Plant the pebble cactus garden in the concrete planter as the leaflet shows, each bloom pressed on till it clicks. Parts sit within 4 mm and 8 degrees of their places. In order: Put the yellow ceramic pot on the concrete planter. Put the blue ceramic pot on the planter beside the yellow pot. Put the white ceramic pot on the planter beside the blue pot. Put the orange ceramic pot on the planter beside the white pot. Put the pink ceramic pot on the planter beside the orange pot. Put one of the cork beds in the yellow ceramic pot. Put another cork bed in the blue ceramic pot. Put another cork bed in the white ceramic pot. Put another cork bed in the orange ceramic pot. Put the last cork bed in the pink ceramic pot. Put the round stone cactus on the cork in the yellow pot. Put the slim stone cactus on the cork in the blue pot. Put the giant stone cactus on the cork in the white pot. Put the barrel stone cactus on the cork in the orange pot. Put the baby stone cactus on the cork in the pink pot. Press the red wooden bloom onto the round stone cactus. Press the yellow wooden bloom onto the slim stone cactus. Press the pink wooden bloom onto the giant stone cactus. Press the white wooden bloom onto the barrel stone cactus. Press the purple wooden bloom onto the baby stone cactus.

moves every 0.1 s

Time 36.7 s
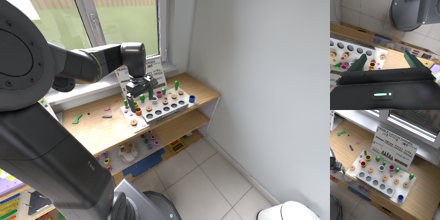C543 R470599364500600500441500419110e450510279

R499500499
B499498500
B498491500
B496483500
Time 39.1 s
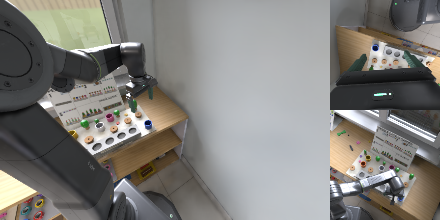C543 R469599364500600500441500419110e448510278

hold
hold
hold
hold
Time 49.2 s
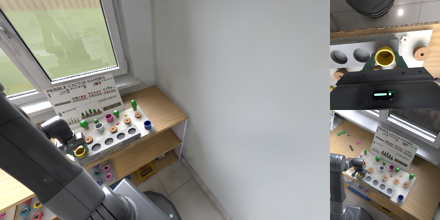C543 R379664336500600500415500447063e404525297

R500499500
R500494500
R500485500
R501474500
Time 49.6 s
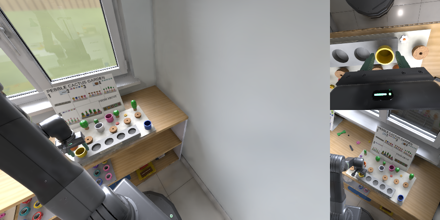C543 R379661337500600500415500447061e406524296

R503466500
R511467505
R521473512
R532482519
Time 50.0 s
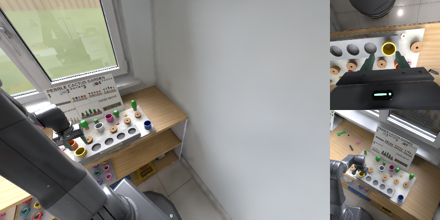C543 R384648339500600500415500447061e417518291

R541490525500500500506
R546496528
R548500528
R548503528
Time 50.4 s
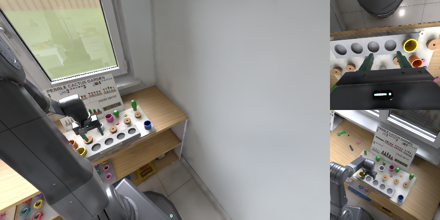C543 R400645349499600500415499447067e426517295

R548505529
R547505529
R547505529
R548506529
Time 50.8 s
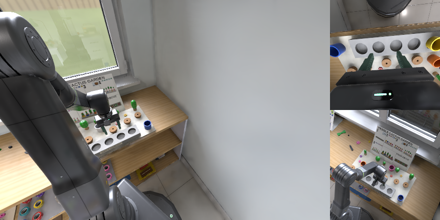C543 R423647363499600500415499447067e432518304

R548506529
R548506528
R547507528
R547508529
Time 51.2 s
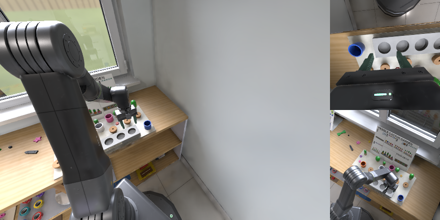C543 R444650376499600500415499447067e440522315

R547510529
R542512525
R535514521
R524514514
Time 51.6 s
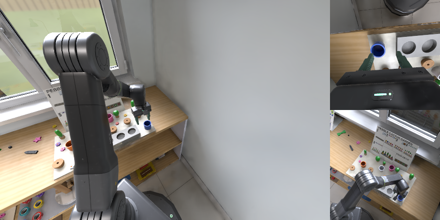C543 R462655387499600500415499447067e448529326

R513513507
R505508502
hold
hold
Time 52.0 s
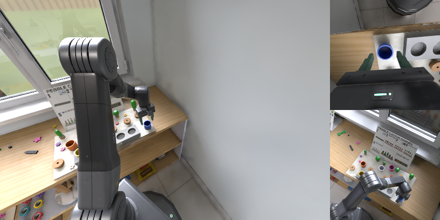C543 R466659389500600500415500447067e449532329

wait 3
R499500499
hold
R499499499
hold
hold
R500506499
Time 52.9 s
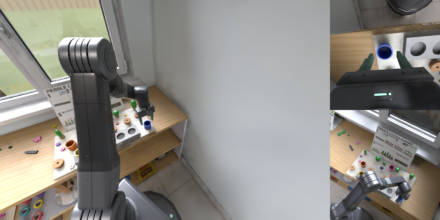C543 R466659389500600500415500447067e449532329

R500512498
R500515498
R500515499
R500512499
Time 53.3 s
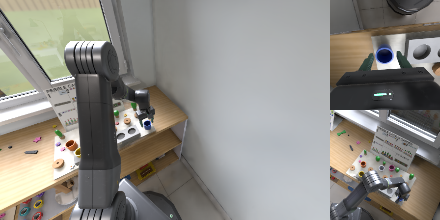C543 R466665389500600500415500447067e449535333

R500507500
hold
R500500499
R500499499500500500475
hold
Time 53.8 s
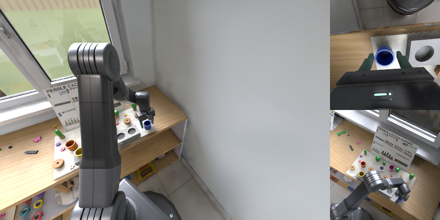C543 R466667389500600500415500447067e449536334

hold
hold
hold
hold
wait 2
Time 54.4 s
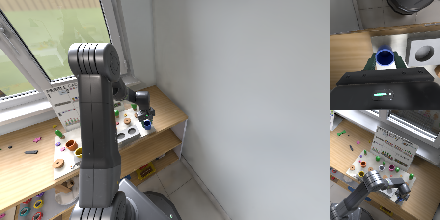C543 R466667389500600500415500447048e449536335

R499492498500500500490
R497483497
R490475493
R482472488
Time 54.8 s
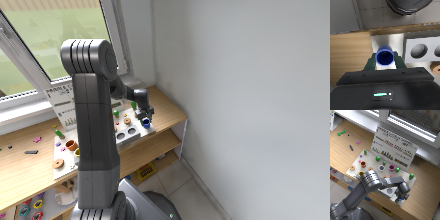C543 R465663388500600500415500447048e448532330

R472475482
R464481477
R458487474
R456491473
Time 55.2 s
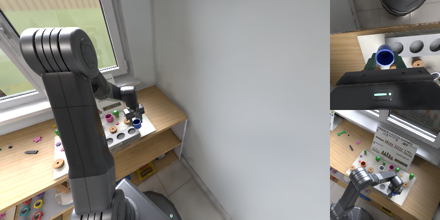C543 R449653379500600500415500447048e441524318

R455495472
R454498471
R454499471
R455499471
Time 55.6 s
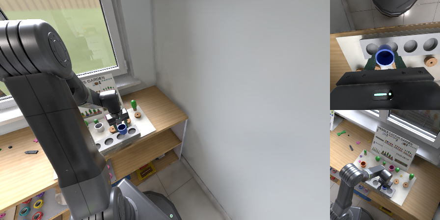C543 R431652368501600500415500447048e432521309

R455500472
R454501472
R454502472
R456504472
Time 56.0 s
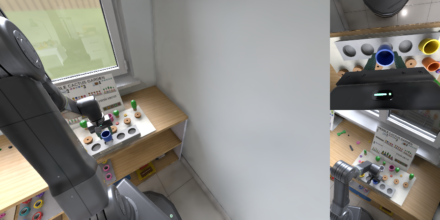C543 R411652356501600500415500447048e424519302

R461508475
R468511480
R480511488
R491510494
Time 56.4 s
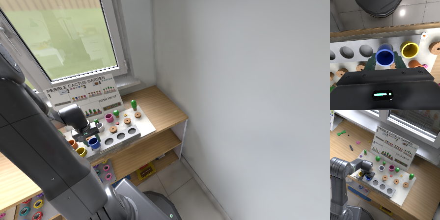C543 R396656347500600500415500447048e416521300

hold
hold
hold
R500500500
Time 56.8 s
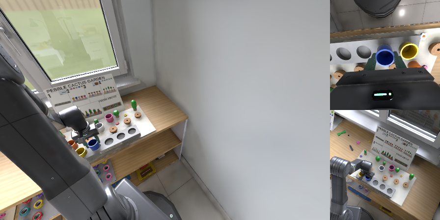C543 R394658346500600500415500447048e415522300

hold
R500501499
R501503499
R501505500
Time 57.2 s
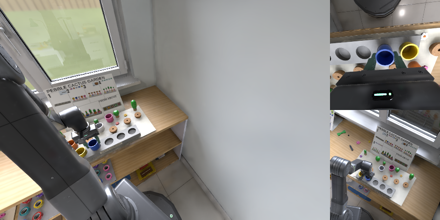C543 R394659346500600500415500447048e415522301

R501505500
R500505499
R500505499
R500505499
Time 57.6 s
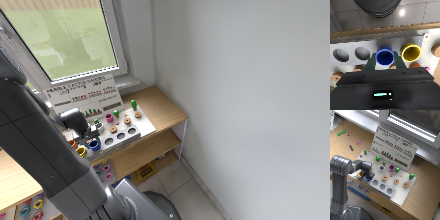C543 R394662346500600500415500447048e413523303

R501505499
R501505499
R500505500
R500503500
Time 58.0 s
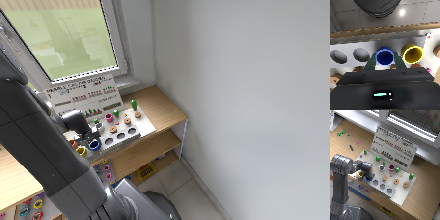C543 R394664346500600500415500447048e412525304

hold
hold
R501500499500500500514
R501500499500500500513
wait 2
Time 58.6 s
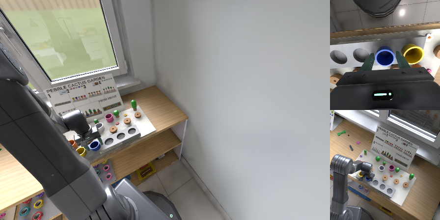C543 R395664346500600500415500447061e411525304

hold
hold
R500497499
R500490499
R500481500
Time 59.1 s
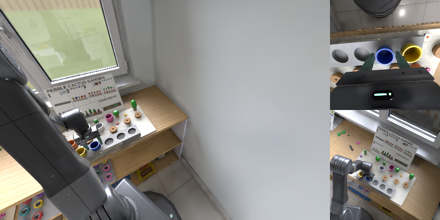C543 R395661346500600500415500447061e413524303

R500472501
R499468506
R495474518
R492484531
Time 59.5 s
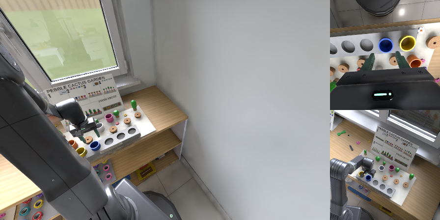C543 R393650352500600500415500447061e418520298

R490494542
R488502549500500500506
R487508551
R488512548501500500500
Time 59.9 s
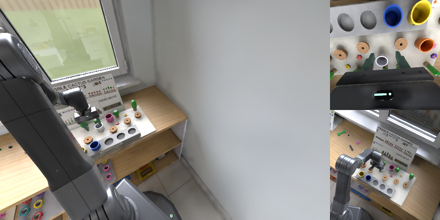C543 R388651373500600499415500447061e414527310

R490516539
R493517529
R496514516
R499510506
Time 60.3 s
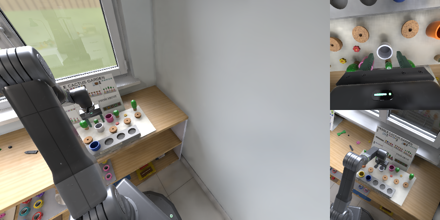C543 R385658384500600500415500447067e409535321

R500505501
hold
hold
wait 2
R500505498
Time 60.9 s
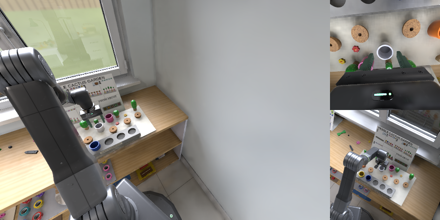C543 R385659385500600500415500447067e409536322

R500512498
R500516499
R501515499
R501511499
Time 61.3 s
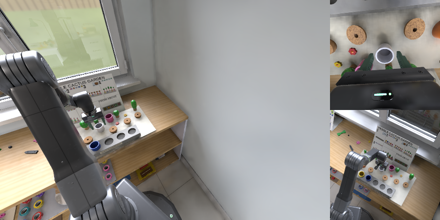C543 R385665384500600500415500447067e407539325

R500507499
hold
hold
R501499499500500500474
hold
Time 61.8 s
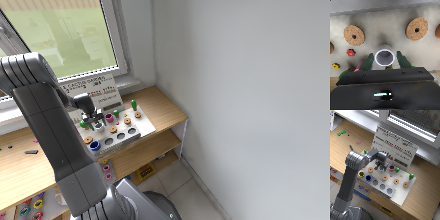C543 R385667384500600500415500447067e406540326

hold
R500499499
hold
hold
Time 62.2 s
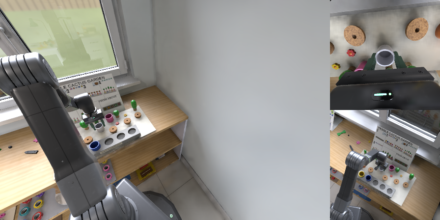C543 R385668384500600500415500447049e406540326

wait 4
R501499499
hold
hold
hold
R501492497
R504485495
R512479486
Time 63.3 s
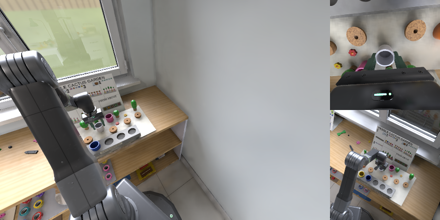C543 R386665383500600500415500447049e408538324

R521477476
R528479468
R531483464
R532488463
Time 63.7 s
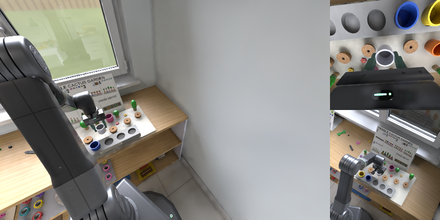C543 R397656371500600500415500447049e416527313

R532492463
R528499468
R522504475
R514508485
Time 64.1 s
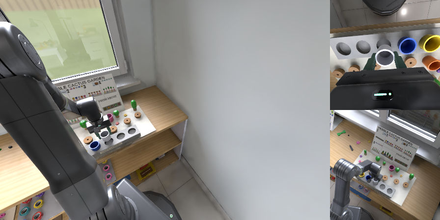C543 R409655358500600500415500447049e423521306

R506508493
R502505497
R500501499
hold
hold
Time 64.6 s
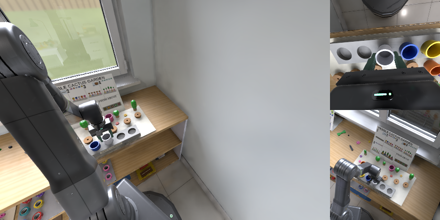C543 R410658356500600500415500447049e422522306

hold
R500500499
R500502499
R500503500
R500504500
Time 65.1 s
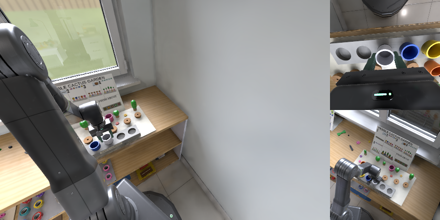C543 R410659356500600500415500447049e422522307

R500505499
R501505499
R501505499
R500505499
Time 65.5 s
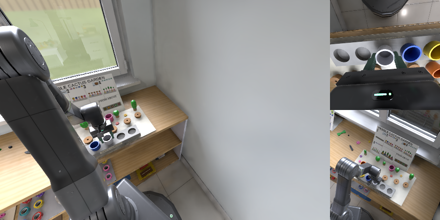C543 R410662356500600500415500447049e421523309

R500505499
R500505499
R500505499
R500503499
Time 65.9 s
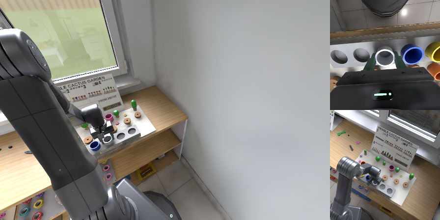C543 R410664356500600500415500447049e419525311

hold
hold
R501500499500500500514
R501500499500500500512
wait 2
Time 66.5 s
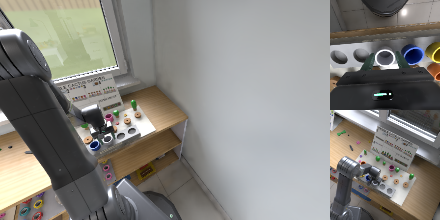C543 R410664356500600500415500447061e419525311

hold
hold
R500497499
R500490499
R500482499
